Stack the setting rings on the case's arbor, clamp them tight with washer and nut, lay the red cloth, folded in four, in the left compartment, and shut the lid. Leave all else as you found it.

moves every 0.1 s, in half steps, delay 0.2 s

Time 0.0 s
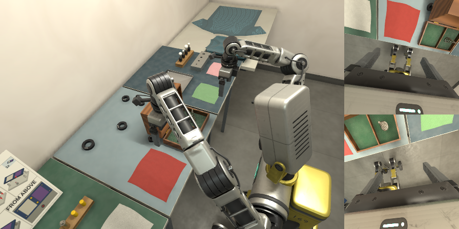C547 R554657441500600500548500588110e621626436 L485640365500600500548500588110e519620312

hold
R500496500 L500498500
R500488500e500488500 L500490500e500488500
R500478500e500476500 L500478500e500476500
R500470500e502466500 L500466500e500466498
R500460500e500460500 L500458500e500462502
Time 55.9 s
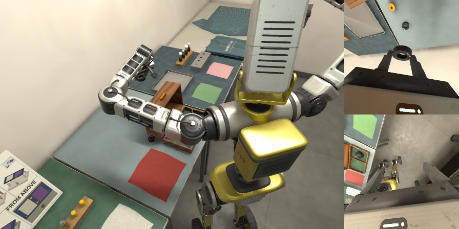C547 R618607464500600500597500524110e659575410 L449659476473586542416500446048e439616386

L581492459500506500500
L583496460498506500500
L583498462498506500500e511480515
L583498462500506498500
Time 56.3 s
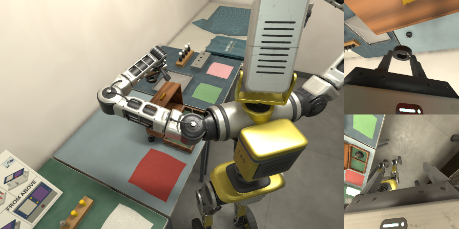C547 R618607464500600500597500524110e659575410 L466656467474586544414500449048e439614385

L583500462500504498500
L582506464500504500500
L584512466498506500500
L583520468498506500500
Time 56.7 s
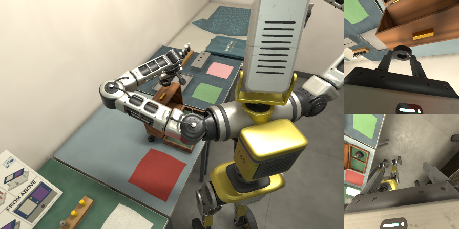C547 R618607464500600500597500524110e659575410 L485656459476586545412500453048e442611389

L579528469500506500500
L574538474500506500500e537494552
L565552478500506500500e539502552
L547568484e532520548
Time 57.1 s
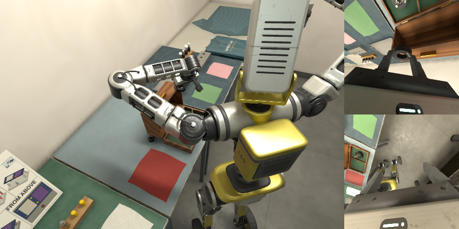C547 R618607464500600500597500524110e659575410 L503661451478586545410500457048e448609399

L529580488e522536540
R500500500 L516588493e515546532
L507588495e513550525
L504588499e508554520
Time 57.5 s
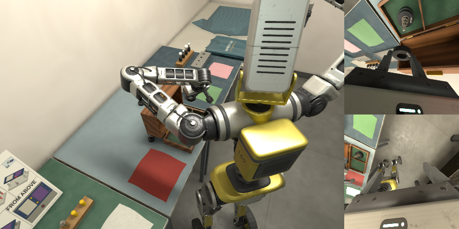C547 R618607464500600500597500524110e659575410 L514675447479586546409500459048e456612410

L502584498e507552516
L500564498e506536512
L500542498
L500520498
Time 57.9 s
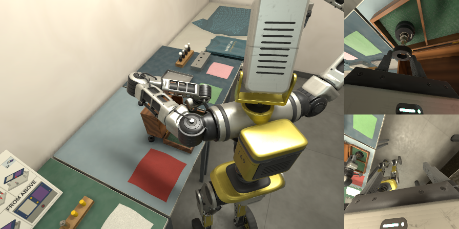C547 R618607464500600500597500524110e659576410 L515695447479586546409500459048e458624415

L498506500
hold
hold
hold
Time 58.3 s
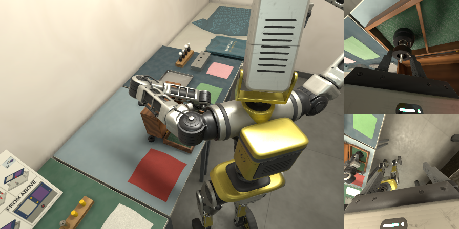C547 R618607464500600500597500524110e660574410 L515701447479586546409500459048e459628416

hold
L500502500
L500504502
L502508502
L502508500
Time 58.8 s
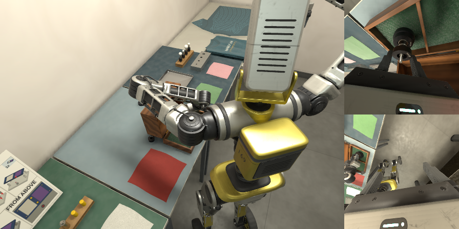C547 R618607464500600500597500524110e660574410 L515701447479586546409500459048e459628416

L500508500
L500508500
L500508500
L500508500
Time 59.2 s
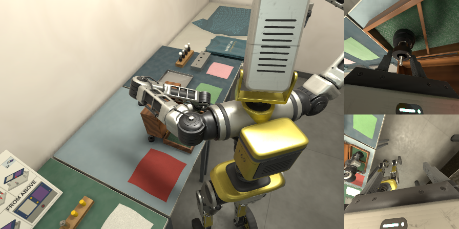C547 R618607464500600500597500524110e660574410 L515703447479586546409500459048e459629416

L500508500
L500508500
L500508500
L500508498
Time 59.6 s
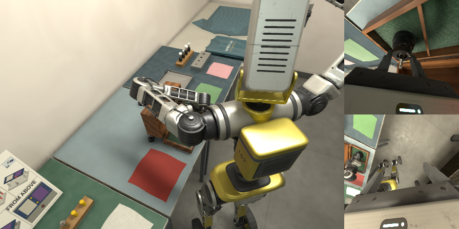C547 R618607464500600500597500524110e660574410 L515705448479586546409500459048e459630416

L500508500
L500506500
L500506500
L500504500
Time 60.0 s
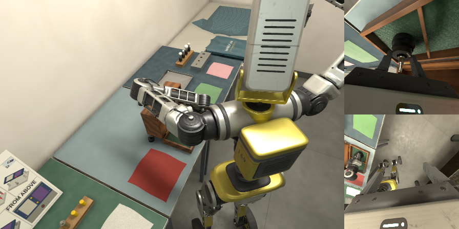C547 R618607464500600500597500524110e660574410 L515707448479586546409500459048e460632416

L500504500
L500504500
L500504500
L500504500
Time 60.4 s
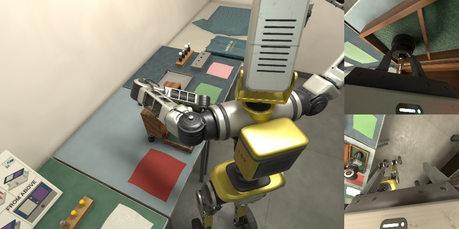C547 R618607464500600500597500524110e660574410 L515708447479586546409500459048e460633416

hold
hold
L500500500
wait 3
L500500500500500500516
hold
hold
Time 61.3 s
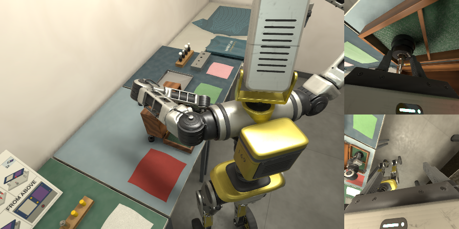C547 R618607464500600500597500524110e660574410 L515709448479586546409500459048e460633416

hold
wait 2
L500478498
L503454497498500500500
L501432496
